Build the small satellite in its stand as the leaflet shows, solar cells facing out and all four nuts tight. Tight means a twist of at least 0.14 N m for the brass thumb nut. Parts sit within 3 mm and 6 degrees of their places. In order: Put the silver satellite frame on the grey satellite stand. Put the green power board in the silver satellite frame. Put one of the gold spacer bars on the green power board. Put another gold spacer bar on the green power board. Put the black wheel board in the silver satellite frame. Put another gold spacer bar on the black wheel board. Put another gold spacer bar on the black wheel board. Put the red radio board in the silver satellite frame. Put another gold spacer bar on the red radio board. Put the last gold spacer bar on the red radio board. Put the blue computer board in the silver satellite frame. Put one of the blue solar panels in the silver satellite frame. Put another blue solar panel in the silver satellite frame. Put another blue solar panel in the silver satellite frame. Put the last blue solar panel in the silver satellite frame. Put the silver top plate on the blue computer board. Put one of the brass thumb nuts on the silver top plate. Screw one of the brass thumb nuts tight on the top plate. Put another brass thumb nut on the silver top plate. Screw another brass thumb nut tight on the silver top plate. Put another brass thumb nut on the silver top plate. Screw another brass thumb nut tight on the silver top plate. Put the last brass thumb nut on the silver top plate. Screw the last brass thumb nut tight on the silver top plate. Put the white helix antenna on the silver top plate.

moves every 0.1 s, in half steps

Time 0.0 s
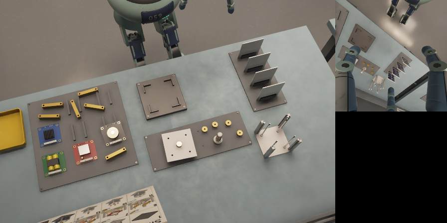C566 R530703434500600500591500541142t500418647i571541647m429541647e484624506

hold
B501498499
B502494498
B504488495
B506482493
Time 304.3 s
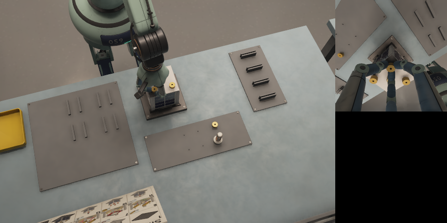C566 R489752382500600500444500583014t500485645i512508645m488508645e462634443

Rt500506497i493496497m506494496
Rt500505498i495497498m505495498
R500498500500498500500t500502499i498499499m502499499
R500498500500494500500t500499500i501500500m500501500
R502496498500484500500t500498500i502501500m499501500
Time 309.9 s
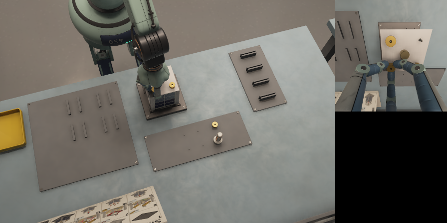C566 R490752382500600500594500466014t500485646i513506645m487508646e462634443

R500500500500610500500
R500500500500608500500
R500498500500608500500
R500498500500608500500
R500498500500608500500
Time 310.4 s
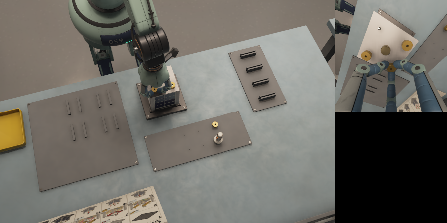C566 R490752382500600500518500402013t500486646i513507646m487508646e462634443

R500498500500610500500t500511495i486495493m513490492
R500498500500608500500
R500500500498610500500
R500500500498608500500
R500498500500610500500
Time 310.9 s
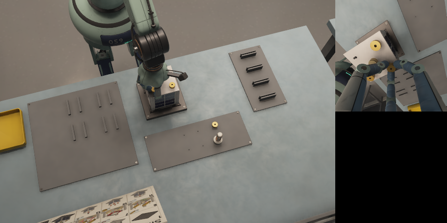C566 R490752382500600500424500435013t500486646i513507646m487508646e462634443

R498500500500608500500
R498500500500608500500
R498498500500610500500
R498498500500608500500
R500500502500608500500
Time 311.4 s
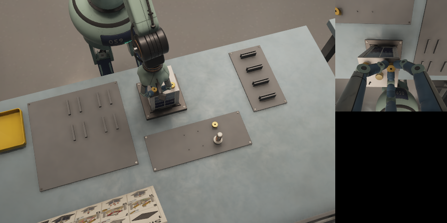C566 R489752382500600500405500532014t500485646i513507646m487507646e462634443

R500500502500604500500
R500498500500592500500
R500498500500556500500
hold
Rt500510496i489496495m511493494
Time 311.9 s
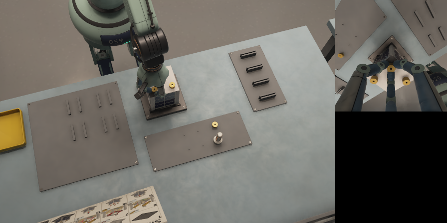C566 R489752382500600500444500583014t500485646i513507646m487507646e462634443

Rt500508496i491498496m509494495
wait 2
Rt500504498i495498498m505497498
R500498502500496500500t500500501i500499500m501500500
R500496502500484500500t500498500i502501500m498501500
R502494502500466500500t500496500i503502500m496502500
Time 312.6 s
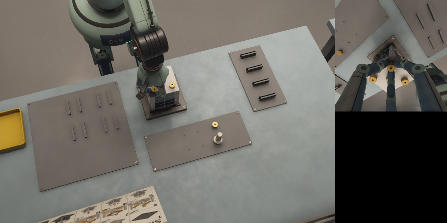C566 R489752382500600500436500577018t500483647i515508646m485508646e462634443

R502492500500434500500
R502492500500404500500m499501500
R500494500500390500500t500498500i501501500
R500496500500388500500i501501500m500501500
R500498498500388500500i501501500
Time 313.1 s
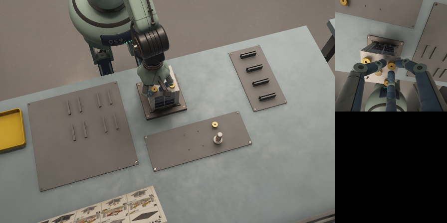C566 R490750382500600500400500494024t500480647i517510646m483510646e462633444

R500500498500386500500
R500500500500388500500i501500500m499500500
R500500502500388500500
R500500502500386500500
R500502500500386500500
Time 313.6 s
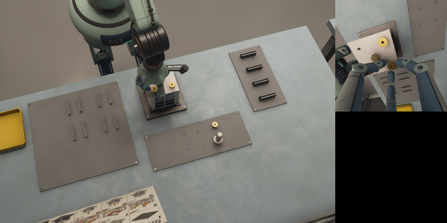C566 R490750382500600500459500409025t500479647i518510646m482510646e462633444

R500502500500388500500
R500500500500388500500
R500498500500388500500
R500500500500388500500
R500500500500386500500
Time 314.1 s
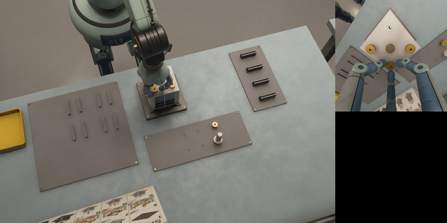C566 R490750382500600500561500420025t500479647i518510646m482510646e461633444

R500500500500386500500
R500500500500386502500
R500500500500386502500
R500500500500386500500
R498500500500388500500
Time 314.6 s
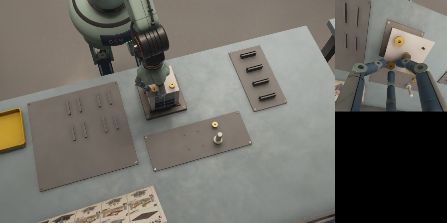C566 R490750382500600500599500516025t500479647i518510646m482510646e461633444

R498500500500386500500
R500500500500386500500
R500500500500386500500
R500500500500386502500
R500502500500386500500
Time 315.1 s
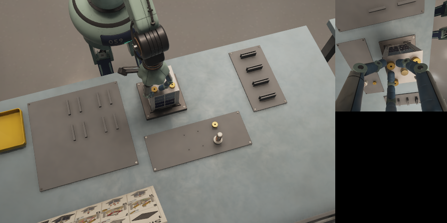C566 R490750382500600500532500595025t500479647i518510646m482510646e462633444

R502508500500392500500
R500510500500414500500
R500510500500444500500
R500506500500472500500
hold
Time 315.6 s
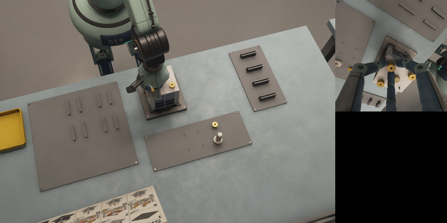C566 R490752382500600500475500597025t500479647i518510646m482510646e462634443

hold
R500500500500504500500t500505500i496498500m504498500
R500500500500506500500
R500500500500506500500t500505500m504498500
R500500500500510500500t500500499i496498500m504498500
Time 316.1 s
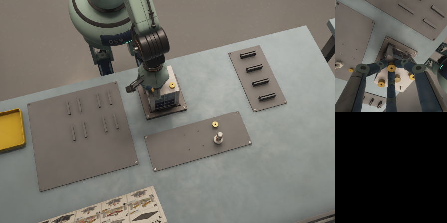C566 R490752382500600500479500598018t500483647i515509647m485509647e462634443

R500500502500518500500t500504498i496498498m503498498
R500500502500532500500t500506497i493496496m507496496
R500500500500564500500t500508497i492496496
R500500498500594500500t500509497i491496496m508495496
R500500498500606500500t500509496i490495495m509495495
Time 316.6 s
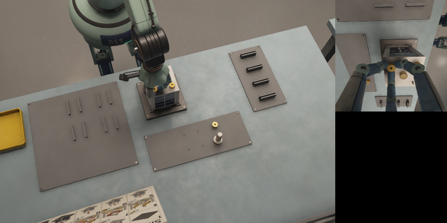C566 R490752382500600500536500593014t500485646i514508646m487508646e462634443

R500500500500610500500t500509496i489494494m510494495
R500500502500610500500t500510495i488493493m511493494
R500500502500608500500i487493492m512492493
R500500502500608500500t500511494i486492492
R500500502500608500500
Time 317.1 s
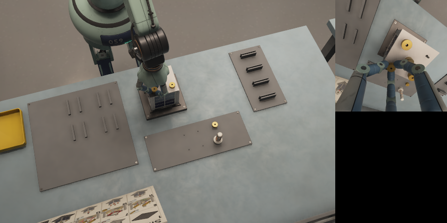C566 R490753382500600500599500516014t500485646i513508646m487507646e462634443

R500500502500608500500
R502500502500610500500
R502500500500610500500
R502500500500610500500
R502500500500610500500t500511495i487492493m513494493
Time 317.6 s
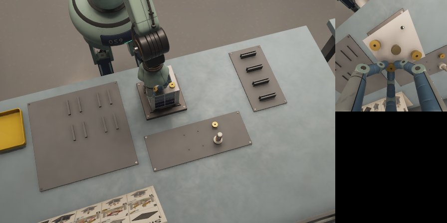C566 R490753382499600500564500423014t500485646i513508646m487507646e462634443

R502500500500608500500
R500498500500610498500
R500498498500608498500
R500500498500608500500
R500498498500608502500
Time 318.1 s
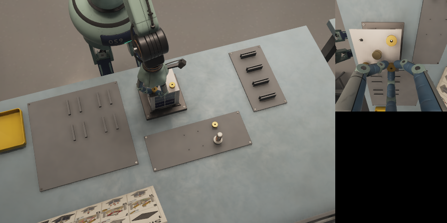C566 R489753382500600500466500406014t500485646i513507646m487508646e462634443

R500498498500610500500
R500500498498608500500
R500498498498608500500
R500498498500608500500
R500500498500608500500
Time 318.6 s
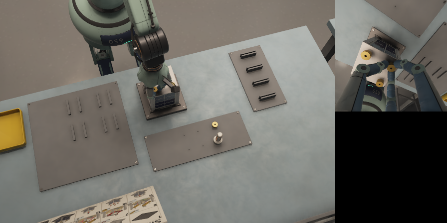C566 R490753382500600500402500482014t500485646i513507646m487508646e462634443

R500500498500608500500
R500500500500610500500
R500500500500610502500
R500500500500600502500
R498500500500588500500
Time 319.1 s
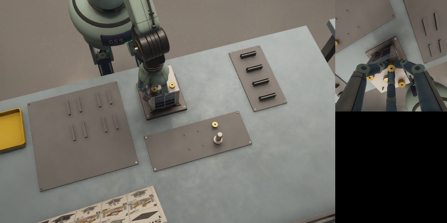C566 R490753382500600500431500572014t500485646i513508646m488508646e462634443

R498500500500554500500
R498500500500518500500
Ri486493492m513494493
hold
Rt500509496i489495494m510495495
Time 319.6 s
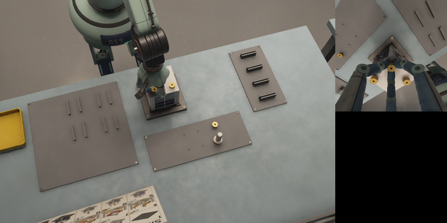C566 R490753382500600500444500583014t500485646i513508646m487508646e462634443

R500500500500498500500t500503499i496498499m503498499
R500500500500494500500t500499500i501500500m499500500
R500496500500482500500t500497500i503501500m497502500
R500494500500466500500t500497500i503501500
R500490500500434500500
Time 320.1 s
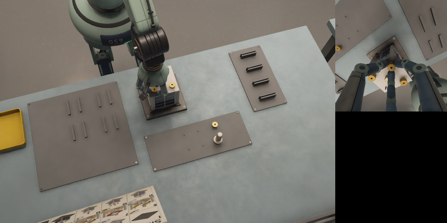C566 R490752382500600500428500569020t500482646i516509646m485509646e462634443

R500490500500404500500t500498500
R500492502500388500500t500498500i501501500m499500500
R498496502500386500500i501501500m498500500
R498498500500384500500
R500500500500386500500t500499500
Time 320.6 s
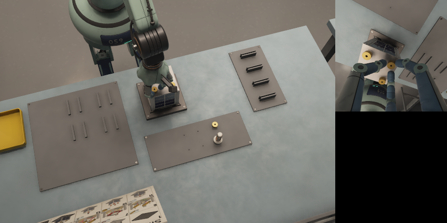C566 R489750382500600500404500471024t500480646i517510646m483510646e461633444

R502500500500388500500m499501501
R500500500500386500500
R500500500500384500500
R500500500500384500500
R502500498500386500500
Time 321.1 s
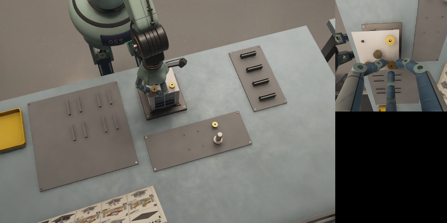C566 R490750382500600500481500402025t500479646i517510646m482511647e461633444

R502500498500388500500
R500500498500384500500
R498500500500384500500
R498500500500388502500
R500500500500386502500
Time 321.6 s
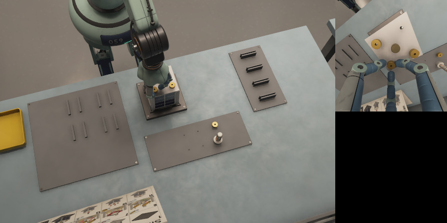C566 R490750382500600500578500438025t500479646i517510646m482511647e461633444

R502500500500386500500
R502502500500386500500
R500500500500386500500
R500500500500384500500
R500504502500386500500
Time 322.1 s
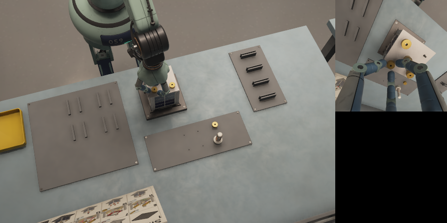C566 R490750382500600500591500541025t500479646i517510646m482511647e461633444

R498508502500390502500
R498510500500414502500
R500510500500444500500
R500506500500472500500
R500500500500492500500
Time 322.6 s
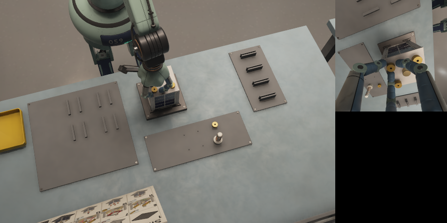C566 R490752382500600500554500584025t500479646i517510646m482511647e462634443

R500500500
hold
Rt500504500i496498500m505497500
R500500500500502500500
R500500500500504500500t500504500i496498500m505497500
R500500500500508500500t500504500i496497500m505497499
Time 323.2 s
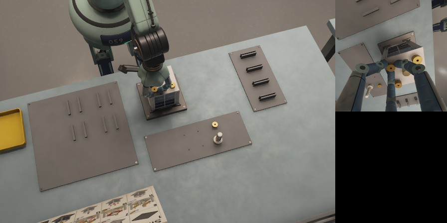C566 R490752382500600500556500583017t500483646i514508647m486508647e462634443

R500500500500510500500t500502500i500499500m501499499
R500500500500518500500t500508496i489494494m511493493
R500500500500532500500t500516491i479488486m521487486
R500500500500562500500t500522487i472485479m528483479
R500498500500590500500
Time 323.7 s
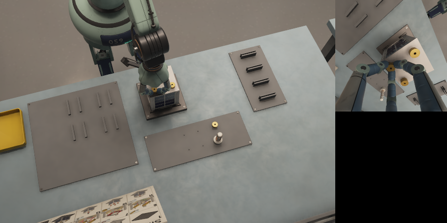C566 R490752382500600500583500556012t500485646i512507646m489508646e462634443

R498498500500600500500
R498498500500604500500i474485481m525482481
R500498502500604500500
R500498502500604500500
R500498502500604500500
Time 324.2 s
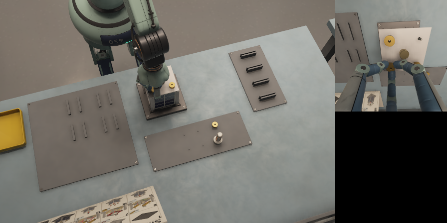C566 R490753382500600500592500462012t500485646i512507646m489508646e462634443

R500498500500604500500
R500498500500602500500
R500498500500604500500
R500498502500604500500m524481480
R500498502500602500500
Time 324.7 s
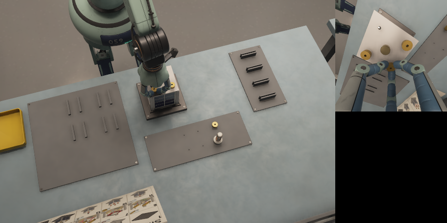C566 R489753382499600500519500402012t500485646i512507646m489508646e462634443

R500498500500592500500
R500498500498572500500
R500498500498558500500
R500498500500552500500
R500498500500550500500
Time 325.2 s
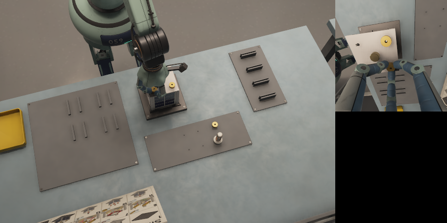C566 R489753382499600500457500409012t500485646i512507645m489508646e462634443

R502498500500550500500
R502498500500550500500
R500498500500550500500
R500498502498550500500
R502498500498550500500t500521487i474486481m523480480
